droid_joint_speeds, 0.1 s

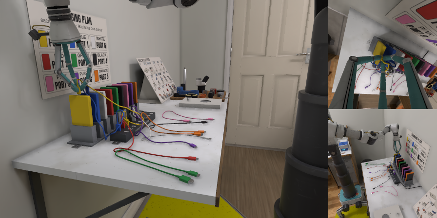R joints 63 -3 -69 51 45 -97 145, 681 0 185, 3 -23 -97, -10 -97 22, 0, tips 0 -9 197, 4 4 198, -2 4 198. Torso joints 521. Base. Camera 214 562 286, 30 -92 -25, -95 -30 -2

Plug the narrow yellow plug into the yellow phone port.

[0.02, 0.13, -0.14, 0.21, 0.12, 0.03, -0.04, 0.61, 0.000, 0.000, 0.000, 0.000, 0.000, 0.000, 0.000, 0.000, 0.000, -0.005, 0.000, 0.000, 0.00]
